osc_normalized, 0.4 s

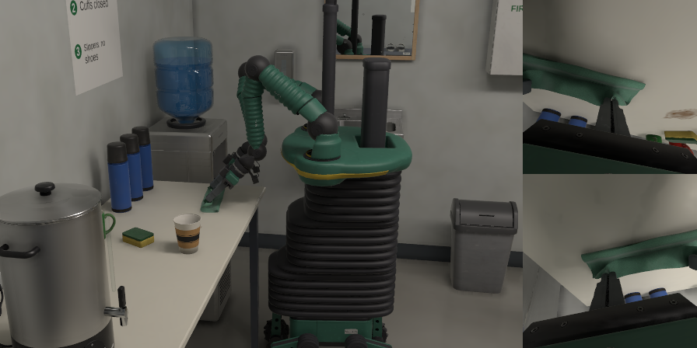R 483 -67 41, 70 1 -71, -2 100 0, 2. L 481 88 42, 70 1 -71, -2 100 0, 2. Base. Camera 186 2263 875, 4 -95 -32, -100 -4 -1

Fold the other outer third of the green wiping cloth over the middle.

[-0.004, -0.014, 0.014, 0.002, -0.012, 0.000, 0.73, -0.002, 0.016, 0.010, 0.000, 0.000, 0.000, 0.73, 0.000, 0.000, 0.000]
